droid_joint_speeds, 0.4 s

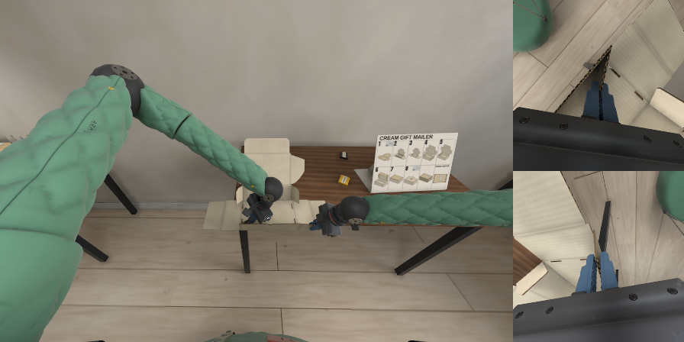R joints 89 68 -124 135 -127 41 -10, 523 -238 54, 24 38 -89, -97 7 -23, 8. L joints 101 14 -129 119 -96 72 -136, 551 17 63, 3 33 -94, 85 48 20, 2. Torso joints 734. Base. Head 0 41. Camera 147 -5 700, 75 0 -67, 0 -100 0

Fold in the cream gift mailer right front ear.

[0.00, 0.00, 0.00, 0.00, 0.00, 0.00, 0.00, 0.92, 0.00, -0.03, -0.01, 0.02, -0.03, 0.01, -0.07, 1.00, 0.000, 0.000, 0.000, 0.000, 0.00, 0.00]
